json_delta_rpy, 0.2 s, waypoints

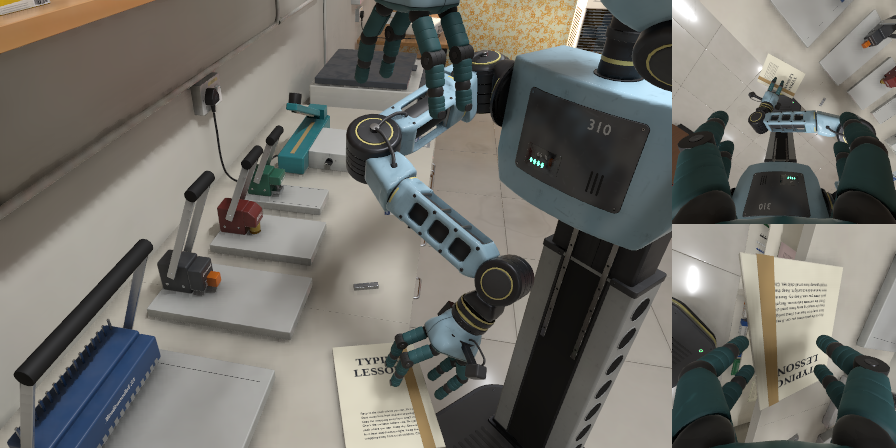R 416 23 46, 45 -22 -87, 78 -38 50, 70, tips 19 -44 131, 19 42 131, -19 42 131, -19 -43 131. L 445 -19 513, 0 0 -100, 0 -100 0, 112, tips 19 66 131, 19 -66 131, -19 -66 131, -19 66 131. Camera 804 395 690, -45 -70 -56, -84 54 0

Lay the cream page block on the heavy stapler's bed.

{"right": {"position": {"x": -9.6, "y": 8.9, "z": -11.0}, "rotation": {"roll": -5.4, "pitch": -10.7, "yaw": 0.5}, "grip": 0.71, "thumb": {"thumb_x": 0.0, "thumb_y": -3.4, "thumb_z": 0.2}, "index": {"index_x": 0.0, "index_y": 6.5, "index_z": 0.1}, "middle": {"middle_x": 0.0, "middle_y": 5.2, "middle_z": 0.1}, "ring": {"ring_x": 0.0, "ring_y": -5.4, "ring_z": 0.1}}, "left": {"position": {"x": -0.1, "y": 0.4, "z": 0.0}, "rotation": {"roll": -0.1, "pitch": -0.1, "yaw": 0.0}}}
